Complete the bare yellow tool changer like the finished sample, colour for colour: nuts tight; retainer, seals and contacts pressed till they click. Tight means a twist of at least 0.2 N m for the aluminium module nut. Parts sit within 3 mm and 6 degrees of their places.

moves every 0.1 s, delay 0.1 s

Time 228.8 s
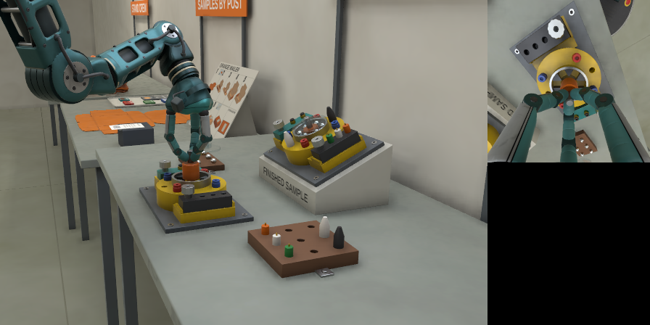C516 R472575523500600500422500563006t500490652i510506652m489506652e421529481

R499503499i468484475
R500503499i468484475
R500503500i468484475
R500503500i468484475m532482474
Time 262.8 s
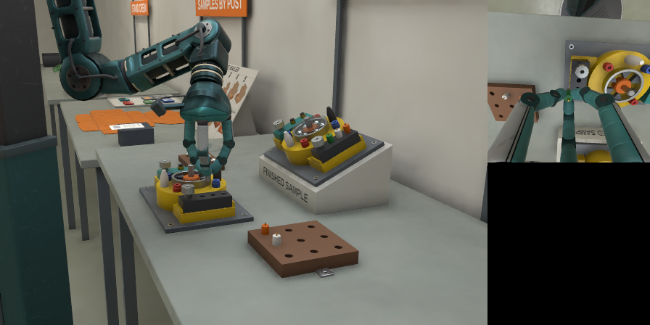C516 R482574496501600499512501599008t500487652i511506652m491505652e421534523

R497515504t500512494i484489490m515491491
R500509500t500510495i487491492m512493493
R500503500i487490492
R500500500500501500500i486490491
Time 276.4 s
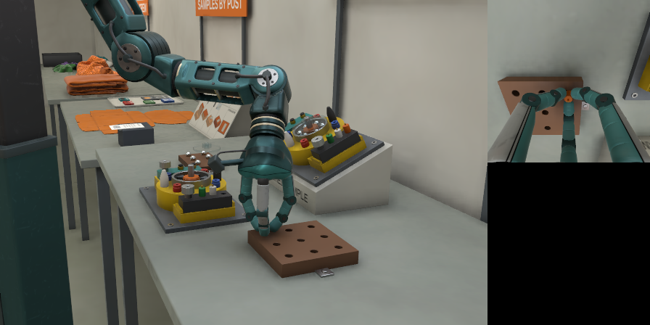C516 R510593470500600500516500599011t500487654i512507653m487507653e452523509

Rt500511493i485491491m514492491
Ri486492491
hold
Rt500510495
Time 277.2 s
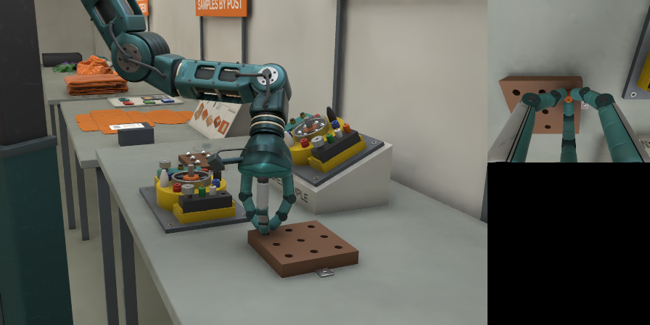C516 R510591470500600500516500599008t500488652i510506652m488507652e451523510

R482470529t500511494
R476473541t500512493i484491490m515492490
R472478548t500514493i483490489m517490489
R471484549t500514492i482490488m518490489
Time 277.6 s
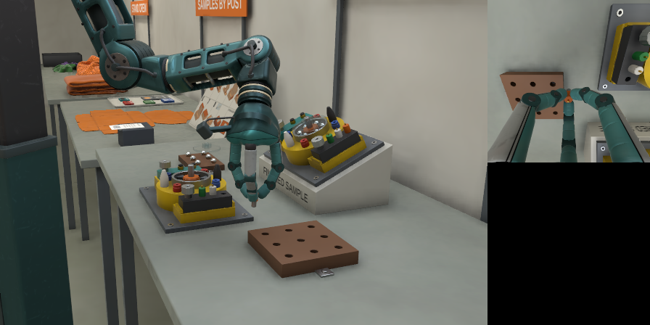C516 R503579481501600500516500599008t500488652i510506652m488507652e442528516

R472489546
R478500537
R484510526
R491515514
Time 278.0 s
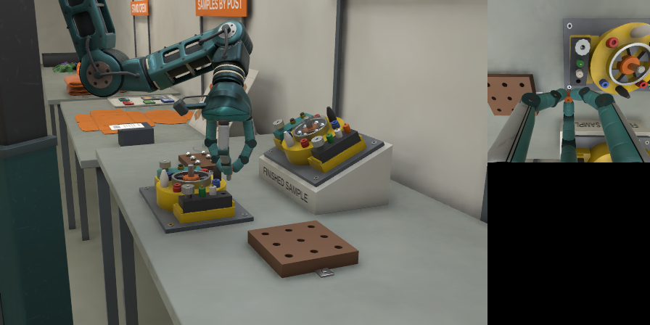C516 R492575500501600499516501599008t500488652i510506652m488507652e430532523

R497514505t500509495i487493492m512493493
R500509500
hold
R500500500
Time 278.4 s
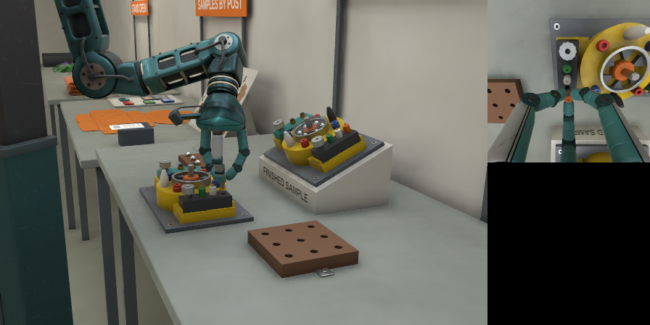C516 R490580504500600500516500599008t500487652i510506652m488507652e427533523

hold
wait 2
R500501500
R500504500
R500506500
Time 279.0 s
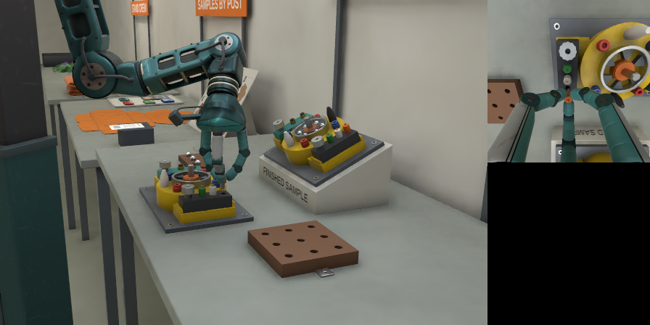C516 R490580504500600500516500599008t500487652i510506652m488507652e427533523

R500505500500499500500
R500504500
R500504500
R500504500
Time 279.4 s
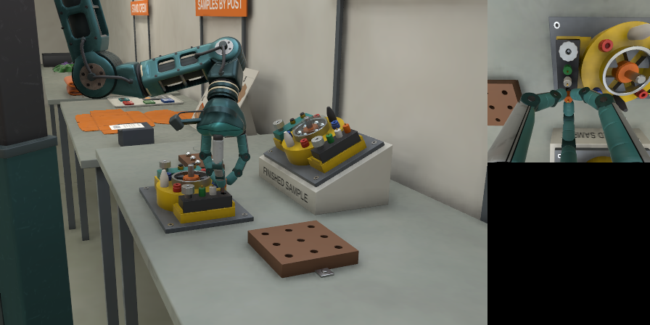C516 R490583504500600500515500599008t500487652i510506652m488507652e427533523

R500500500t500511495i486492492m514492492
Rt500512494i485491491m515492491
hold
hold
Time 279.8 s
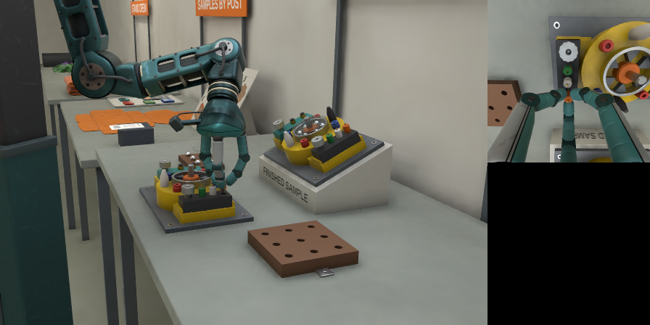C516 R490583504500600500515500599008t500487652i510506652m488507652e427533523

hold
hold
Rt500511495i486492492m513493493
R500501501t500510495i488493492m512493493
R500502501
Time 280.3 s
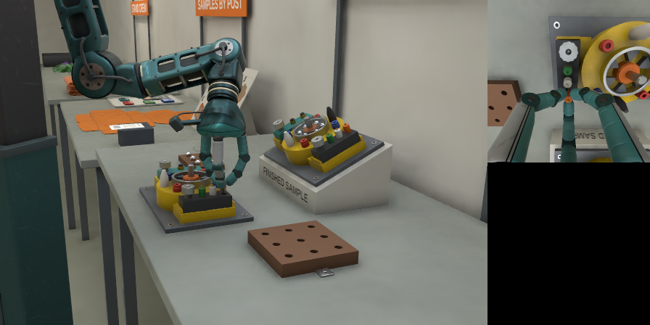C516 R490583504500600500515500599008t500488652i510506652m488507652e427533523

R500503500t500511494i486492491m514492492
Rt500512494i484491491m516491491
Rt500514493i483490489m517490489
Rm518490489
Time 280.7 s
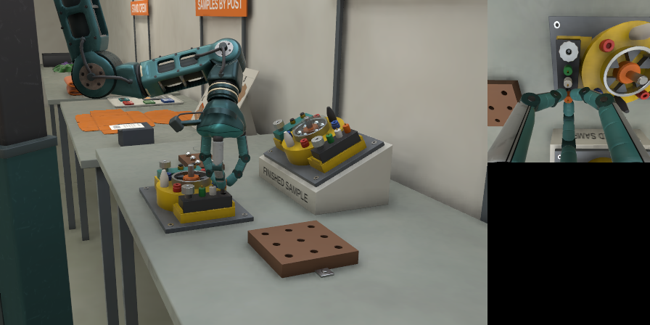C516 R490583504500600500515500599008t500488652i510506651m488507652e427533523

R500501500
hold
hold
R499500501
hold
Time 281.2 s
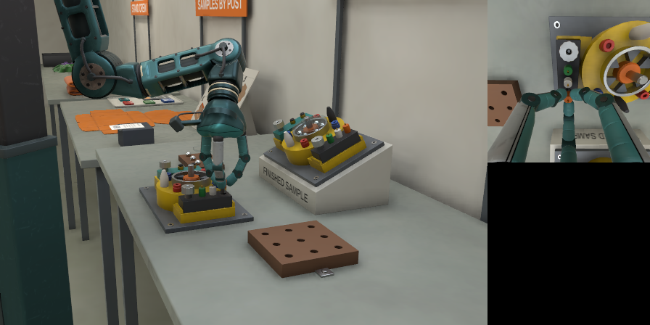C516 R490583504500600500515500599008t500488652i510506651m488507651e427533523

R500501501i483490490m517491490
R500502500t500510495i488493493m512493493
R500503500i487492492m514492492
Rt500512494i485491491m516491491
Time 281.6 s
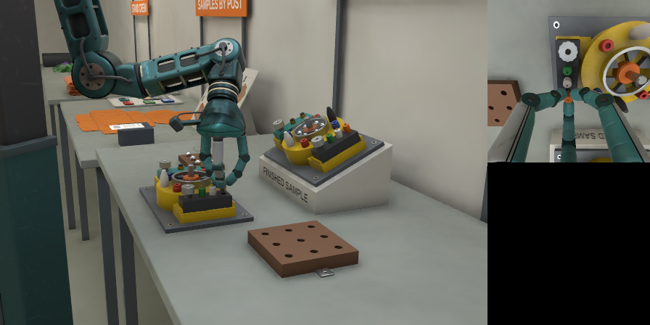C516 R490583504500600500515500599008t500488652i510506651m488507651e427533524

Rt500514493i483490489m517490490
R501502501m518490489
R502501501
hold
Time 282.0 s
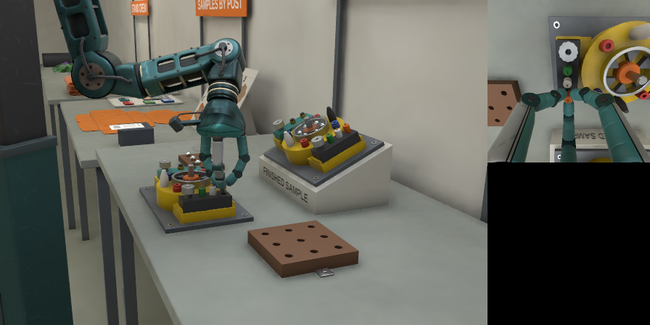C516 R490583504500600500515500599008t500488652i510506651m488507651e427533524

R501500500
R501500499
Rm517490490
R501499498t500510495i488493493m512493493
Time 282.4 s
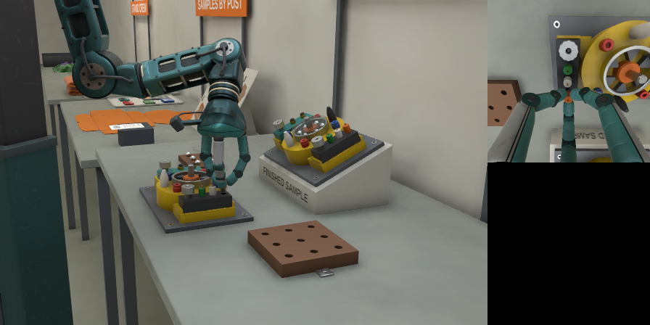C516 R490583504500600500515500599008t500488652i510506651m488507651e427533523

R500499498
R500501499
R499503500
R499504500
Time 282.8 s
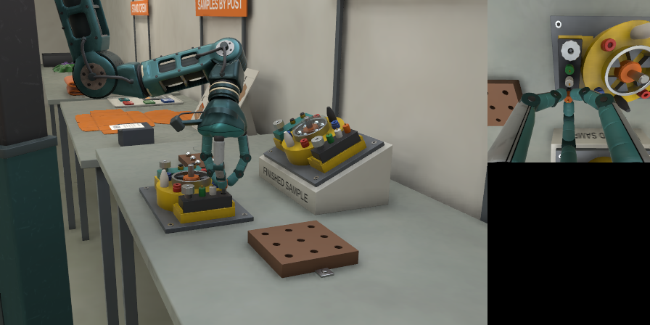C516 R490583503500600500515500599008t500488652i510506652m488507652e427533523

R501504500
R501503500
R501503501
R500503500
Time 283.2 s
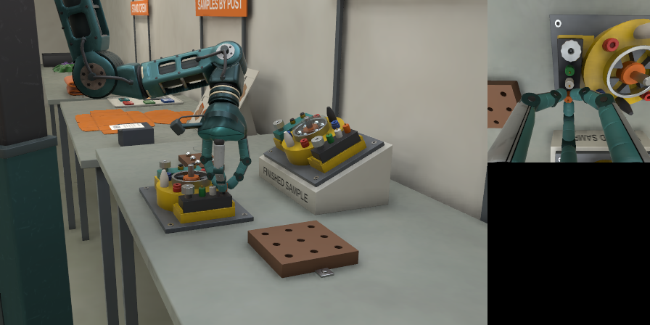C516 R490584503500600500515500599008t500488652i510506652m488507652e427533523

R500503500
R500503500
R501503500
R501504500m513493493
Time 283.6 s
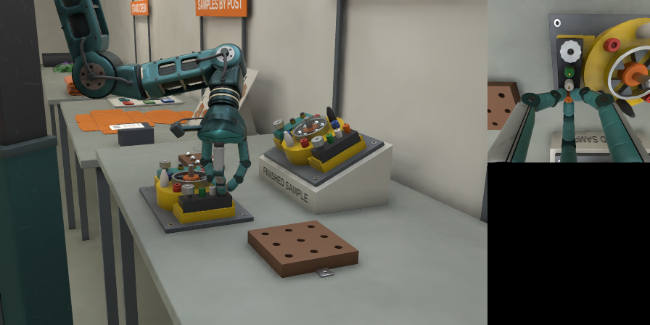C516 R490586503500600500515500599008t500488652i510506652m488507652e427533523

R501504500t500512494i485491491m515492491
R500504500t500513493i483490489m516491490
R501504500500500501500t500514493i482490489m517490490
hold
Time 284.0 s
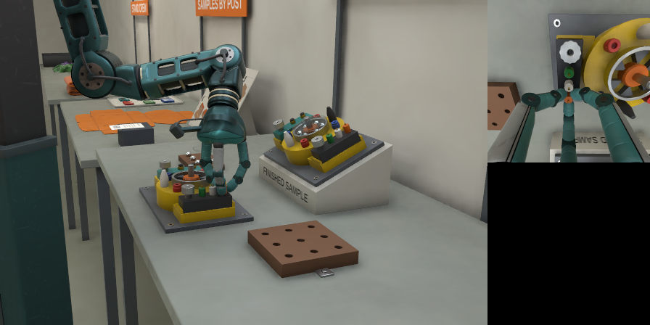C516 R490586503500600500515500599008t500488652i510506652m488507651e427533523

R500503500m517490490
hold
R501500500
hold
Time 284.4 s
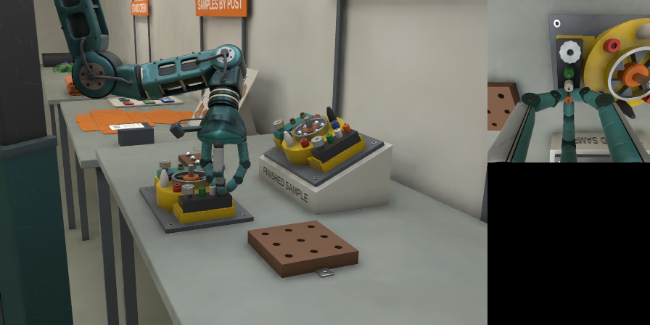C516 R490586503500600500515500599008t500488652i510506652m489507651e427533523

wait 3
Ri483490489
R501501500t500507497i492495496m508495496
R501502500t500499500i500500501m500500501
Ri501500500m499500500
Rt500498500i501501500m499501500
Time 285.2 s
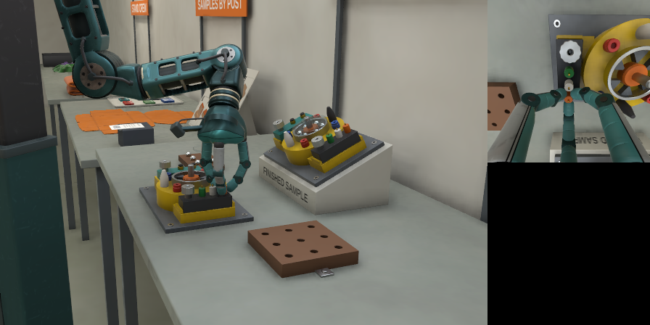C516 R490586503500600500515500599010t500487652i511506653m488507652e427533523

Rt500498500i501501499m498501499
Rt500497499i502501499m497502499
Rt500493499i506504499m494503500
Rt500493500i507504500m496502501
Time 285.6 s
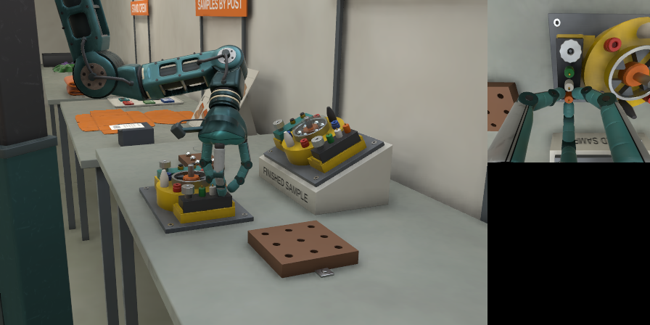C516 R490586503499600500515500599015t500484652i513508652m486508651e427533523

Rt500496501i505503501
Ri502501501m499501501
hold
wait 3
R500495500
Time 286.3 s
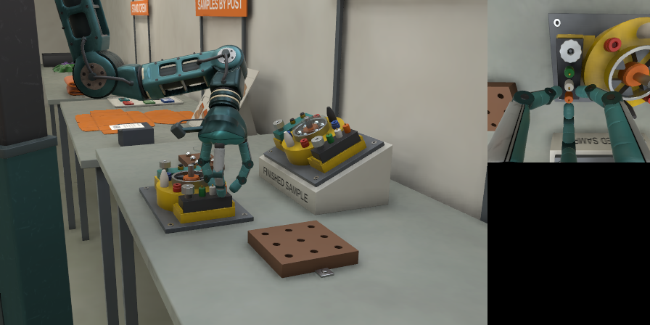C516 R490586503499600500515500599026t500479653i519511652m482510652e428533523

R500488500
R500485500
R500487500
R500491500
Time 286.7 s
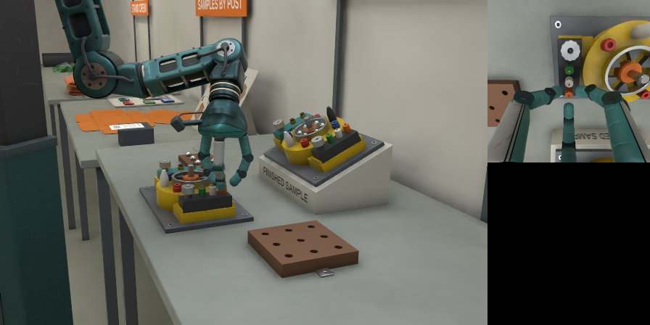C516 R490582503500600500515500599026t500479653i519511652m482510652e428533523

R500496500
hold
hold
Rt500499500m499501500
Rt500489503i509505503m490506503
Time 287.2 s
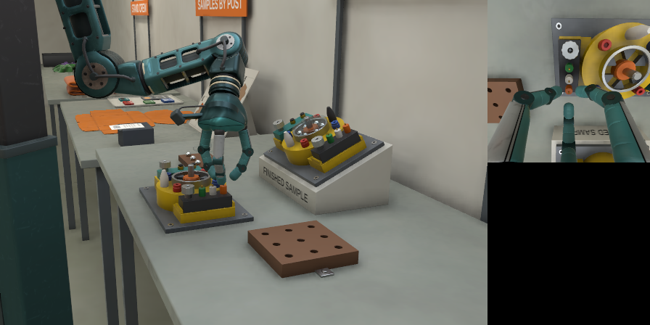C516 R490580503499600500515500599026t500479653i519511652m482510652e428533523

Rt500472505i527516505m472516505
Rt500451503i544525503m456525503
Rt500448497i546526497m455526497
Rt500464495i532519495m468518495
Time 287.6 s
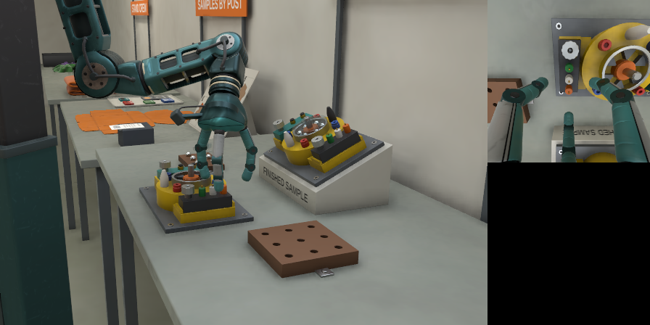C516 R490580503499600500515500599097t500442658i549528658m451528658e428533523

Rt500482495
hold
Ri502501499m498501499
hold
